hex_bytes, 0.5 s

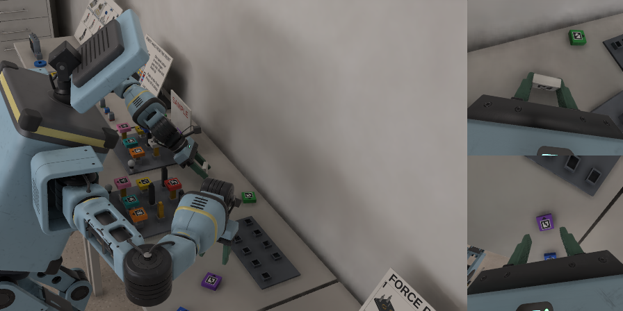R 7 1011 1052, 0 100 0, 92 0 -40, 57. L -34 1073 1531, 70 71 -9, -12 0 -99, 43. Base. Camera 1114, 3 55 84, 100 -6 0

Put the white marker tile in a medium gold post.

8008008008008008007A69A98D76018BD57A726AD1800800800
